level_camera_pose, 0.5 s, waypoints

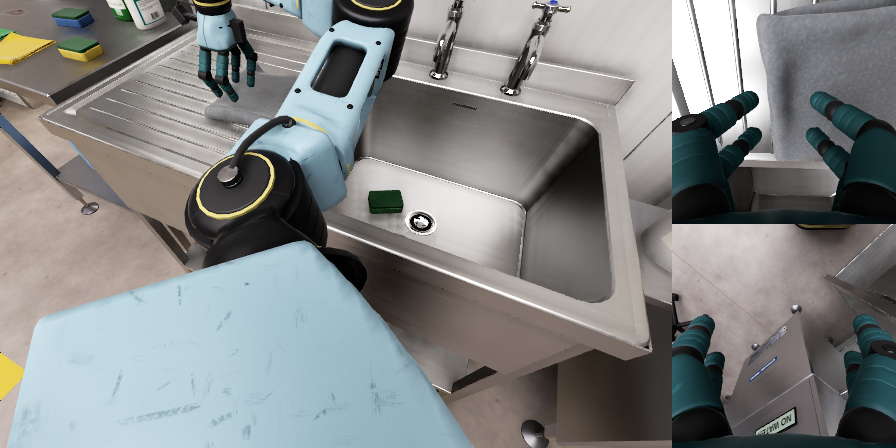R 427 268 -177, 0 100 0, -34 0 94, 112, tips 19 -66 131, 19 66 131, -19 66 131, -19 -66 131. L -207 321 589, -3 100 1, 39 0 92, 42, tips 19 29 131, 19 -29 131, -19 -29 131, -19 29 131. Camera 1302, 0 80 59, 100 0 0
R607567206500600500466500594112t500500500i500500500m500500500r500500500 L448580397497600501539500592042t500500500i500500500m500500500r500500500

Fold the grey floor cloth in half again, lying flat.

L447588394499600500539500592042
